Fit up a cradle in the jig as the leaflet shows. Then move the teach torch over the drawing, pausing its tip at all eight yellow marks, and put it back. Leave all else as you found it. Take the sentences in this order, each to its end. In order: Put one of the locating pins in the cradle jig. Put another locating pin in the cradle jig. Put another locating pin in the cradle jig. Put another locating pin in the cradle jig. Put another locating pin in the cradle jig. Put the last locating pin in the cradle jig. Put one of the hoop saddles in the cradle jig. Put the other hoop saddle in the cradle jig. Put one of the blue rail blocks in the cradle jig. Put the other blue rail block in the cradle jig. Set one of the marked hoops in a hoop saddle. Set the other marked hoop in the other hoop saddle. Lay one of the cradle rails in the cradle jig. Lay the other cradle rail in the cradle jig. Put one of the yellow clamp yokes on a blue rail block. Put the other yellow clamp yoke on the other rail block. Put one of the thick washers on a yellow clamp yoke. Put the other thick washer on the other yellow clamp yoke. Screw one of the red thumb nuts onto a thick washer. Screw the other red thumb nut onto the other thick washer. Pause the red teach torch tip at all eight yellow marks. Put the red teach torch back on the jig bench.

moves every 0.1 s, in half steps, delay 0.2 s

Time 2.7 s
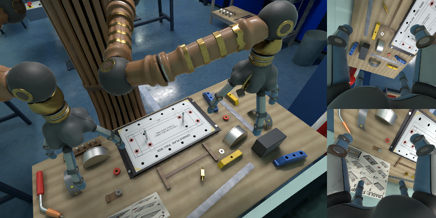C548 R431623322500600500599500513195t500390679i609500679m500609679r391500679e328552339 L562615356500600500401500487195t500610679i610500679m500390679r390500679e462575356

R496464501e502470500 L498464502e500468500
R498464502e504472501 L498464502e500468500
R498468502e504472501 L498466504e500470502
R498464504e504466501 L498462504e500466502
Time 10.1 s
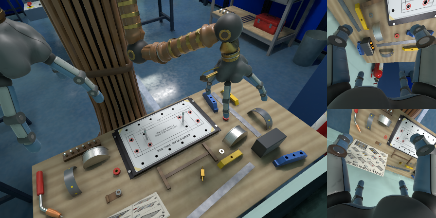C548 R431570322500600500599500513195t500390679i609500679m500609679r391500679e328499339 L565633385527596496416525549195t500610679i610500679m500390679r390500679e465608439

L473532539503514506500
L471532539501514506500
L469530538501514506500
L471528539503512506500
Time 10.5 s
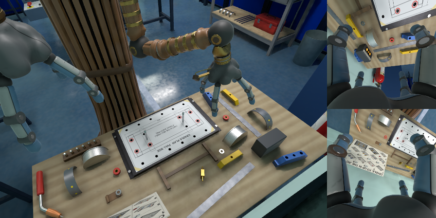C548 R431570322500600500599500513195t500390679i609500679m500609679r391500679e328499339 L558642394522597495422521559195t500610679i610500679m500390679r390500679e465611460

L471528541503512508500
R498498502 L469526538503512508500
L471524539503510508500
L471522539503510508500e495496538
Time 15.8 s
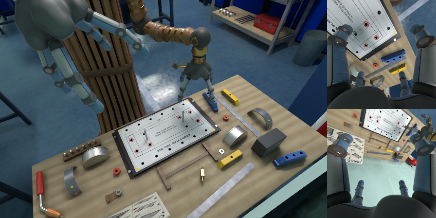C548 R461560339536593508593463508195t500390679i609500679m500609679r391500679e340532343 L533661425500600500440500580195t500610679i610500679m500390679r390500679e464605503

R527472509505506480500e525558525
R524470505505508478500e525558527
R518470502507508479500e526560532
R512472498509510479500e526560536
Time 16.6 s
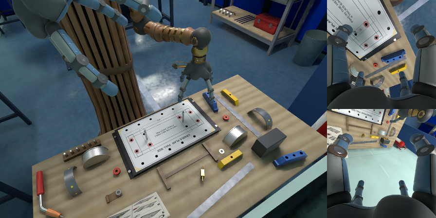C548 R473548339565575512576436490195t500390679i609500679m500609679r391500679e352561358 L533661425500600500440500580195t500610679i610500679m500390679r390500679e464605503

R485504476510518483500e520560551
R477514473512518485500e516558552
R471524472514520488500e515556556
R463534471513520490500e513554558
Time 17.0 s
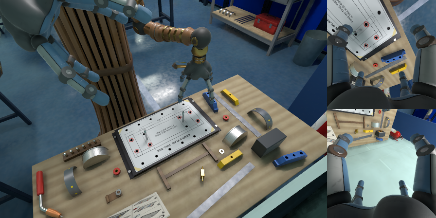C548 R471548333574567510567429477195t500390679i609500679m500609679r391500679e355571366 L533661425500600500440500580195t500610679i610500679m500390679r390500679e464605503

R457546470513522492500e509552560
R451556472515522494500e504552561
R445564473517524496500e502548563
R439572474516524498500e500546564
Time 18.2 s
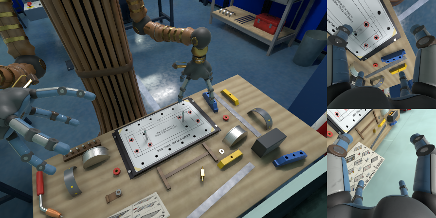C548 R427600319576565491536448423195t500390679i609500679m500609679r391500679e352604414 L533661425500600500440500580195t500610679i610500679m500390679r390500679e464605503

R386604526516522516500e472518561
R381600531516522518500e470516561
R379594535516520518500e469514556
R376590541516520520500e467512554
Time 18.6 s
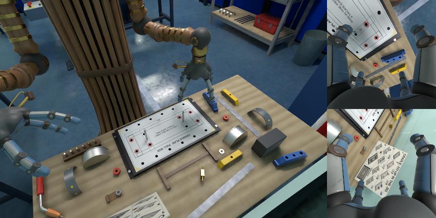C548 R401624323566574488526462412195t500390679i609500679m500609679r391500679e345609429 L533660425500600500440500580195t500610679i610500679m500390679r390500679e464605502

R373584544516520520500
R373576546514518520500
R371568550514516520500
R372560552513516522500e462500548
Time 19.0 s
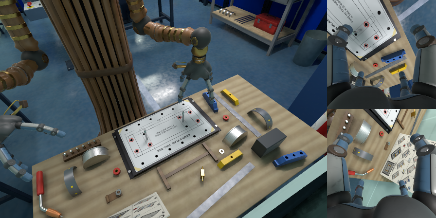C548 R373644332553584487517475405195t500390679i609500679m500609679r391500679e337611442 L533660425500600500440500580195t500610679i610500679m500390679r390500679e465605502

R374552553511516522500e458498545
R368548554511516524500e456498545
R374538553509516521500e460496541
R385528552510514519500e465494536
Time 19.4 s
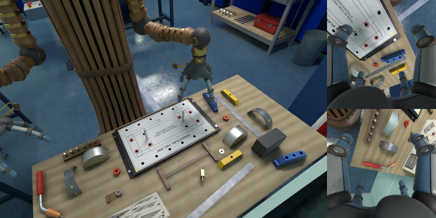C548 R348655342540591490509485402195t500390679i609500679m500609679r391500679e330611450 L533661425500600500440500580195t500610679i610500679m500390679r390500679e465605502

R389522550510512519500e466494532
R395518547508512517500e466492530
R399512546508510517500e466492528
R404506544508510517500e468492526
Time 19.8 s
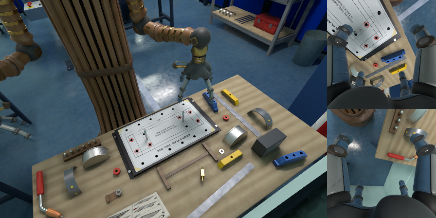C548 R321661353526596493501492400195t500390679i609500679m500609679r391500679e322610459 L533660425500600500440500580195t500610679i610500679m500390679r390500679e465605502

R412502539506510517500e471492524
R421500536504508515500e473490523
R427498535504506513500e475492519
R433494532504506513500e478492517
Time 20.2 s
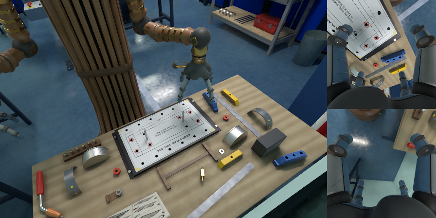C548 R298663363512599496493497400195t500390679i609500679m500609679r391500679e313607466 L533660425500600500440500580195t500610679i610500679m500390679r390500679e465605502

R442494527504506513500e480492516
R451494522503506510500e482492514
R457494521501504508500e484494512
R465494518501504506500e487496510
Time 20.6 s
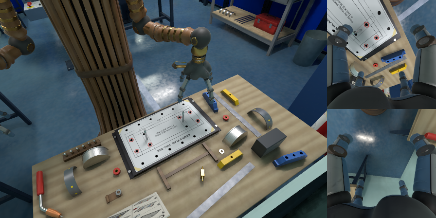C548 R285662369504600499489499401195t500390679i609500679m500609679r391500679e308606469 L533660425500600500440500580195t500610679i610500679m500390679r390500679e465605502

R474494513501502506500
R485496508501502504500
R493498505
R498498504
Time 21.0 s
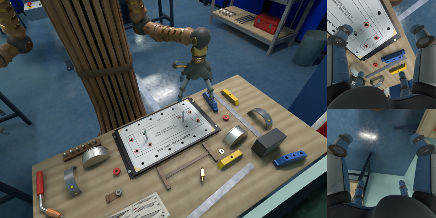C548 R278661372500600500487500401195t500390679i609500679m500609679r391500679e306605471 L533660425500600500440500580195t500610679i610500679m500390679r390500679e465605502

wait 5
R499498504
hold
hold
hold
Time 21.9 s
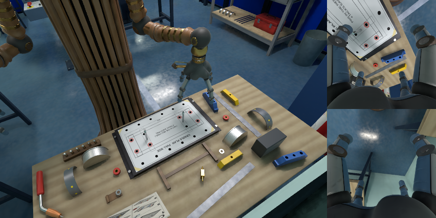C548 R278661372500600500486500401195t500390679i609500679m500609679r391500679e306605471 L533660425500600500440500580195t500610679i610500679m500390679r390500679e465605502

B502503504
B507512513
R504498501 B514523524
B520534535
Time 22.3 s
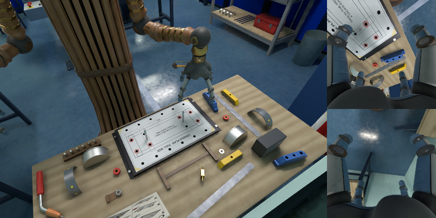C548 R279661371500600500487500401195t500390679i609500679m500609679r391500679e307605471 L534660426501600500439501579195t500610679i610500679m500390679r390500679e465605502

B525543544
B528549551
B529552555
B529553555
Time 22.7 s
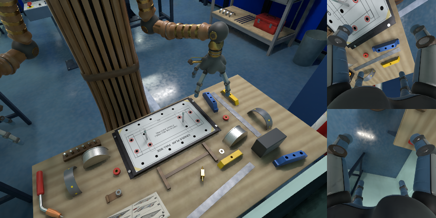C548 R317661348500600500501500400195t500390679i609500679m500609679r391500679e330605450 L561661438500600500428500570195t500610679i610500679m500390679r390500679e482605504

B528550552
B525545548
B520537540
B515527529
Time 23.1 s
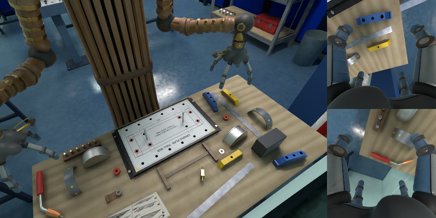C548 R363660328500600500517500402195t500390679i609500679m500609679r391500679e359605431 L590661456500600500418500557195t500610679i610500679m500390679r390500679e501605509

B510516518
hold
hold
hold
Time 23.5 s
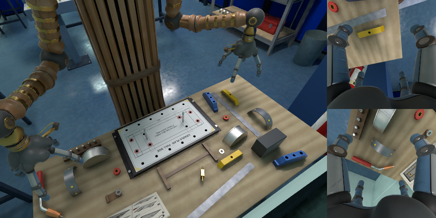C548 R381660324499600500523500403195t500390679i609500679m500609679r391500679e371605426 L600661465500600499415500552195t500610679i610500679m500390679r390500679e507605513

hold
hold
hold
hold
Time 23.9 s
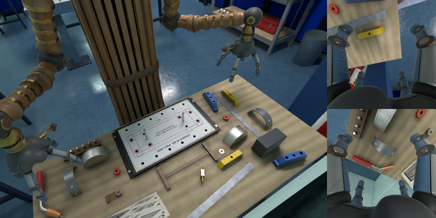C548 R379661323500600500523500403195t500390679i609500679m500609679r391500679e370605426 L598660464500600500415501552195t500610679i610500679m500390679r390500679e507605512

hold
hold
Rt500501500i499500500m500499500r501500500
Rt500507500i494500500m500494500r506500500
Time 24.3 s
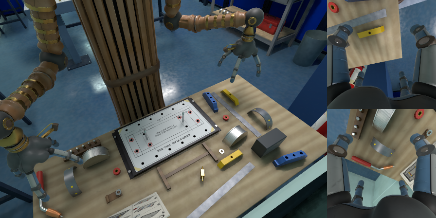C548 R380661323500600500523500403195t500390679i609500679m500609679r391500679e371605426 L599660464500600500415500552195t500610679i610500679m500390679r390500679e507605512

Rt500512500i488500500m500488500r512500500
Rt500511500i489500500m500489500r511500500
Rt500508500i489500500m500489500r511500500
Rt500505500i489500500m500489500r511500500
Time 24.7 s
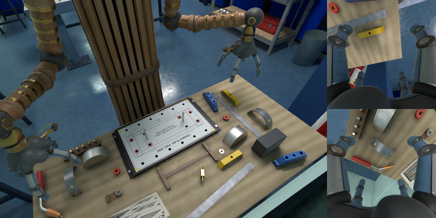C548 R380661323500600500523500403176t500402679i598500679m500598679r402500679e371605426 L599660464500600500415500552195t500610679i610500679m500390679r390500679e507605512

Rt500505500i489500500m500489500r511500500
Rt500506500i489500500m500489500r511500500
Rt500507500i489500500m500489500r511500500
Rt500508500i489500500m500489500r511500500
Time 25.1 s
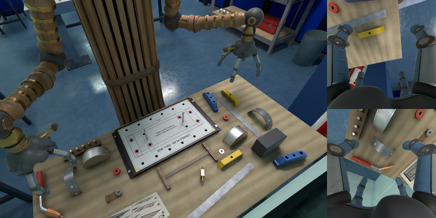C548 R380661323500600500523500403158t500409679i586500679m500586679r414500679e371605426 L599660464500600500415500552195t500610679i610500679m500390679r390500679e507605512

Rt500508500i489500500m500489500r511500500
Rt500509500i489500500m500489500r511500500
Rt500509500i488500500m500488500r512500500
Rt500509500i488500500m500488500r512500500
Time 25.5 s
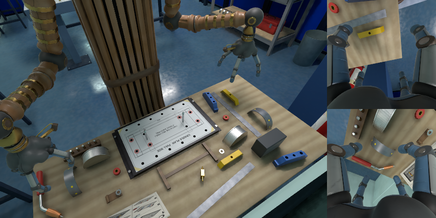C548 R380661323500600500523500403131t500420679i571500679m500571679r429500679e371605426 L599660464500600500415500552195t500610679i610500679m500390679r390500679e507605512

Rt500509500i488500500m500488500r512500500
Rt500511500i487500500m500487500r513500500
Rt500512500i487500500m500487500r513500500
Rt500512500i487500500m500487500r513500500
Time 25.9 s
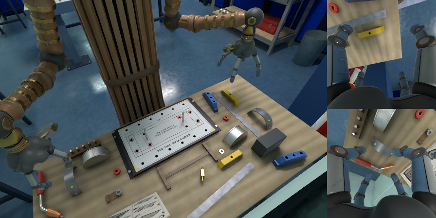C548 R380661323500600500523500403103t500433679i556500679m500556679r444500679e371605426 L599660464500600500415500552195t500610679i610500679m500390679r390500679e507605512

Rt500513500i487500500m500487500r513500500
Rt500513499i487500499m500487499r513500499
Rt500513499i487500499m500487499r513500499
Rt500513500i487500500m500487500r513500500
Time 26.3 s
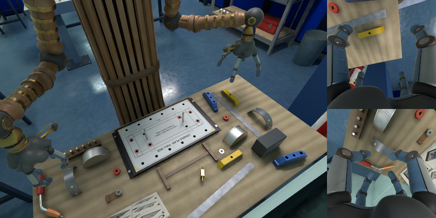C548 R380661323500600500523500403070t500450679i540500679m500540679r460500679e371605426 L599660464500600500415500552195t500610679i610500679m500390679r390500679e507605512

Rt500511500i488500500m500488500r512500500
Rt500512500i495500500m500495500r505500500
Rt500512500i496500500m500496500r504500500
Rt500503500i497500499m500497499r503500499
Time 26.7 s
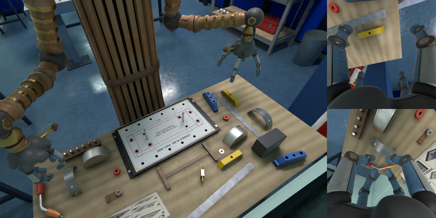C548 R380661323500600500523500403041t500465679i526500679m500526679r474500679e371605426 L599660464500600500415500552195t500610679i610500679m500390679r390500679e507605512

Rt500505496i487500494m500487494r513500494
Rt500504500i499500500m500499500r501500500
Rt500505499i495500498m500495498r505500498
Rt500511495i486500492m500486492r514500492
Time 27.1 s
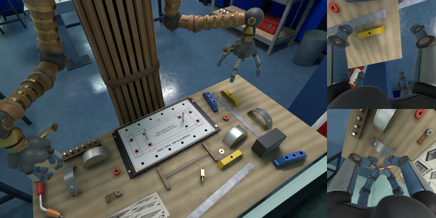C548 R380661323500600500523500403026t500473677i519500676m500519676r481500676e371605426 L599660464500600500415500552195t500610679i610500679m500390679r390500679e507605512

Rt500500501i504500502m500504502r496500502
Rt500500501i501500501m500501501r499500501
Rt500495503i511500505m500511505r489500505
Rt500498502
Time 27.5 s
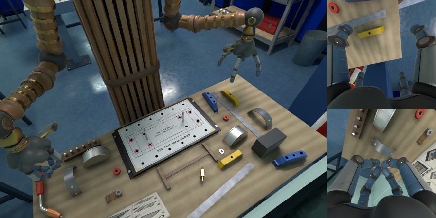C548 R380661323500600500523500403018t500478677i516500675m500516675r484500675e371605426 L599660464500600500415500552195t500610679i610500679m500390679r390500679e507605512

hold
hold
hold
hold
hold
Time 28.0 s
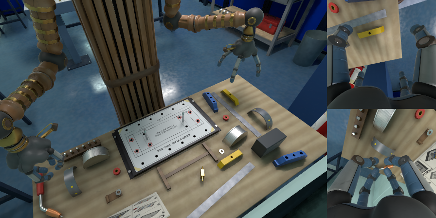C548 R380661323500600500523500403029t500476679i524500678m500524678r476500678e371605426 L599660464500600500415500552195t500610679i610500679m500390679r390500679e507605512

R504502514500502500500
R511508531500506500500
R515512544500510500500
R518514551500512500500
R518514555500514500500
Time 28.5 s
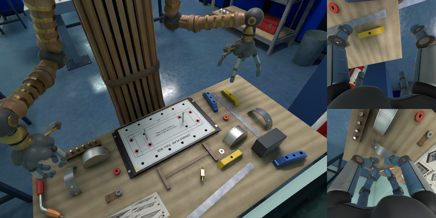C548 R382662327500600500520500402029t500476679i524500678m500524678r476500678e369604429 L599660464500600500415500552195t500610679i610500679m500390679r390500679e507605512

R520512556501516498500
R520512556501518498500
R519512553501518498500
R518514555501518498500
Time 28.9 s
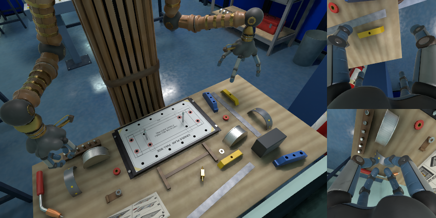C548 R386665339499600500508500400029t500476679i524500678m500524678r476500678e366601440 L599660465500600500415500552195t500610679i610500679m500390679r390500679e507605512

R518516555501518498500
R517516557501520498500
R517516557500518500500e492478548
R518516555500518500500e491478545
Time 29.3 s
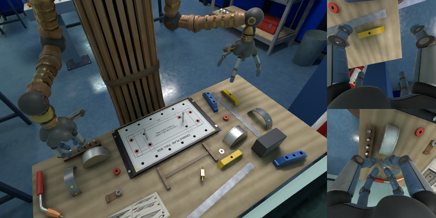C548 R391669353500600500492500400029t500476679i524500678m500524678r476500678e364596454 L599660465500600500415500552195t500610679i610500679m500390679r390500679e507605512

R518514555501518498500
R518514555501516498500
R519516553501514498500
R517514548501512498500
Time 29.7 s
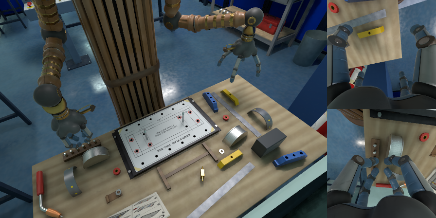C548 R395673366499600500478499402029t500476679i524500678m500524678r476500678e363591464 L599660465500600500415500552195t500610679i610500679m500390679r390500679e507605512

R512510541500508500500
R508506527500506500500
hold
hold
